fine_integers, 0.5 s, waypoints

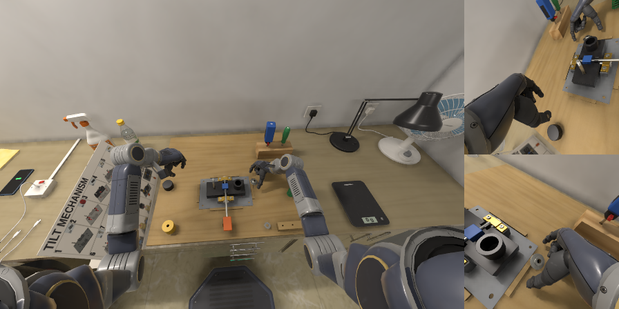R 542 -149 49, -19 34 -92, 97 23 -12, 61, tips 15 -6 124, 15 98 125, 7 44 74, -10 40 66, -21 39 60. L 523 191 183, 4 4 -100, -76 65 -1, 20, tips 15 -22 124, 15 -71 125, 6 -43 74, -10 -40 66, -22 -39 60. Base. Head -4 50. Camera 111 -6 758, 64 -5 -77, -7 -100 0
54222,-14946,4858,-17359,-21448,-2101,6150,1516,-556,12422,1472,9787,12481,663,4400,7390,-1009,4026,6615,-2132,3883,5967,52280,19050,18305,-12932,28022,272,2025,1519,-2216,12442,1519,-7134,12516,628,-4346,7394,-1006,-3991,6627,-2152,-3881,5972,0,0,0,-740,8712

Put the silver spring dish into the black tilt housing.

53903,-14730,2937,-18636,-21050,-3178,3101,1550,1436,10931,1575,7804,10869,662,4399,7399,-1017,4003,6561,-2081,3882,6001,52260,19040,18319,-12930,28018,277,2044,1517,-2198,12443,1505,-7110,12514,615,-4372,7377,-1010,-3982,6627,-2128,-3884,5977,2,-1,2,-736,8712
